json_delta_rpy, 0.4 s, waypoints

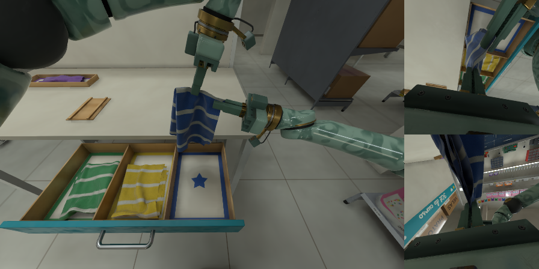R 548 -43 987, 25 96 14, -97 25 0, 4. L 566 16 1020, 0 30 -95, -100 0 0, 3. Base. Head 0 46. Camera 234 0 1191, 70 0 -72, 0 -100 0

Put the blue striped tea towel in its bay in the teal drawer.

{"right": {"position": {"x": 8.9, "y": -2.1, "z": 9.9}, "rotation": {"roll": -8.2, "pitch": 1.1, "yaw": 6.3}, "grip": 0.00}, "left": {"position": {"x": 0.1, "y": 0.1, "z": 0.2}, "rotation": {"roll": 0.0, "pitch": 0.0, "yaw": 0.1}, "grip": 0.00}, "base": {"forward": 0.1, "left": -0.1, "turn_left": 0.0}}
